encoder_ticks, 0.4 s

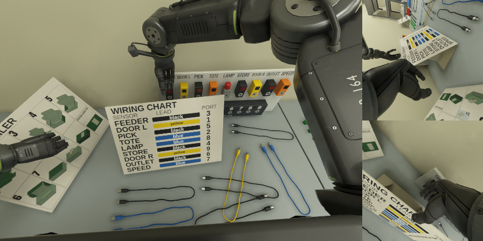R joints 111 3 -121 71 115 -67 54, 533 36 1145, -50 -5 -87, 86 8 -50, 45, tips 13 11 104, 18 68 105, 3 69 105, -10 69 102, -23 70 92. L joints 112 117 -129 128 103 -35 -98, 374 369 1076, 65 12 -75, -18 98 0, 14, tips 13 -21 104, 12 -58 106, 5 -37 63, -8 -34 55, -18 -33 50. Torso joints 873. Base. Head -3 54. Camera 126 -2 1532, 58 -3 -82, -6 -100 0
3308,2081,674,2860,3352,1290,2666,45,13,11,104,18,68,105,3,69,105,-10,69,102,-23,70,92,3322,3381,584,3503,3223,1651,932,14,13,-21,104,12,-58,106,5,-37,63,-8,-34,55,-18,-33,50,873,0,0,2048,2011,2668

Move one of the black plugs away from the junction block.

3269,2108,678,2950,3270,1332,2751,45,12,11,104,18,68,105,3,69,105,-10,69,102,-23,71,92,3322,3381,583,3503,3223,1651,932,14,13,-21,105,12,-58,106,5,-37,63,-8,-34,55,-17,-33,50,873,0,0,2048,2011,2668
